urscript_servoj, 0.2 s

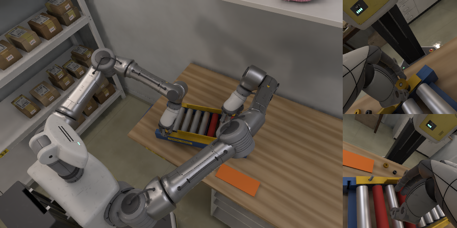R joints 94 44 -111 41 -38 110 29, 665 -265 156, 0 0 -100, -94 34 0, 36, tips 14 24 134, 25 77 135, 7 76 135, -11 43 71. L joints 102 31 -93 96 141 -79 -105, 485 -13 94, 0 1 -100, 100 4 0, 19, tips 16 -32 134, 25 -67 135, 7 -67 135, -11 -45 61. Torso joints 630. Base. Camera 59 -505 1103, 41 43 -80, 59 -80 -12
servoj([1.6448, 0.7751, -1.9320, 0.7163, -0.6714, 1.9224, 0.5137]) # right
rq_move(167) # right
set_thumb([0.014, 0.024, 0.134]) # right
set_index([0.025, 0.077, 0.135]) # right
set_middle([0.007, 0.076, 0.135]) # right
set_ring([-0.011, 0.043, 0.071]) # right
servoj([1.7855, 0.5336, -1.6237, 1.6761, 2.4682, -1.3778, -1.8383]) # left
rq_move(209) # left
set_thumb([0.016, -0.032, 0.134]) # left
set_index([0.025, -0.067, 0.135]) # left
set_middle([0.007, -0.067, 0.135]) # left
set_ring([-0.011, -0.045, 0.061]) # left
set_torso([0.630])
set_base([0.000, 0.000, 0.0000])

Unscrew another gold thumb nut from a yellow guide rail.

servoj([1.6435, 0.7744, -1.9323, 0.7152, -0.6718, 1.9216, 0.5125]) # right
rq_move(166) # right
set_index([0.026, 0.077, 0.135]) # right
set_ring([-0.011, 0.043, 0.070]) # right
servoj([1.7840, 0.6204, -1.6487, 1.7469, 2.5054, -1.1697, -1.6122]) # left
rq_move(245) # left
set_thumb([0.018, -0.061, 0.123]) # left
set_index([0.023, -0.053, 0.130]) # left
set_middle([0.006, -0.051, 0.128]) # left
set_ring([-0.011, -0.046, 0.060]) # left
set_torso([0.631])
set_base([0.000, 0.000, -0.0001])
